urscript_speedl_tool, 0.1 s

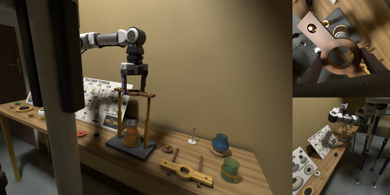R -46 145 597, 0 100 0, 81 0 58, 83. Base. Camera 432, 2 28 96, 100 -6 0

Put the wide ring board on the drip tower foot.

speedl(in_tool([0.003, -0.004, 0.014, 0.00, 0.00, 0.00]), a=5)
rq_move(93)
set_base([0.000, 0.000, 0.00])
